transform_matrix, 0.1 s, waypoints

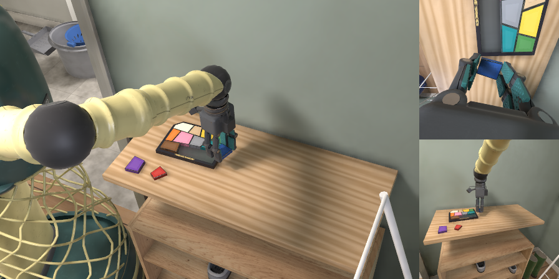R 698 -78 71, 0 0 -100, 62 78 0, 46. Base. Camera 840 -1040 1076, -12 70 -71, 99 8 -10
matrix: -0.784 0.621 -0.001 0.698 0.621 0.784 0.004 -0.078 0.003 0.003 -1.000 0.071; gripper: 0.046
base: 0.000 0.000 0.000

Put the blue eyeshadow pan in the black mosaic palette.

matrix: -0.927 0.374 0.001 0.667 0.374 0.927 0.003 -0.064 0.000 0.003 -1.000 0.061; gripper: 0.043
